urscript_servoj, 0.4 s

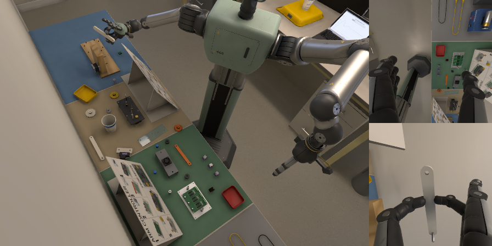R joints -61 14 61 85 2 63 57, 100 -723 1154, 94 -25 23, -22 9 97, 14, tips 0 -18 128, 23 85 143, 0 14 130, -23 88 141. L joints 144 35 -144 85 -78 43 -96, 559 363 1327, 0 0 -100, 77 -63 0, 126, tips 0 76 145, 23 -74 147, 0 -74 147, -23 -74 147. Torso joints 899. Base. Camera 1077 73 2160, -52 -14 -84, -38 92 8
servoj([-1.0693, 0.2425, 1.0652, 1.4814, 0.0305, 1.0996, 0.9983]) # right
rq_move(227) # right
set_thumb([0.000, -0.018, 0.128]) # right
set_index([0.023, 0.085, 0.143]) # right
set_middle([0.000, 0.014, 0.130]) # right
set_ring([-0.023, 0.088, 0.141]) # right
servoj([2.5092, 0.6096, -2.5173, 1.4756, -1.3673, 0.7477, -1.6755]) # left
rq_move(0) # left
set_thumb([0.000, 0.076, 0.145]) # left
set_index([0.023, -0.074, 0.147]) # left
set_middle([0.000, -0.074, 0.147]) # left
set_ring([-0.023, -0.074, 0.147]) # left
set_torso([0.899])
set_base([0.000, 0.000, 0.0000])

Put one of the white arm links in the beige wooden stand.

servoj([-1.0312, 0.2952, 0.9659, 1.2526, 0.0664, 1.0999, 0.8588]) # right
rq_move(254) # right
set_thumb([0.000, -0.006, 0.122]) # right
set_index([0.023, 0.089, 0.140]) # right
set_middle([0.000, -0.008, 0.114]) # right
set_ring([-0.023, 0.089, 0.140]) # right
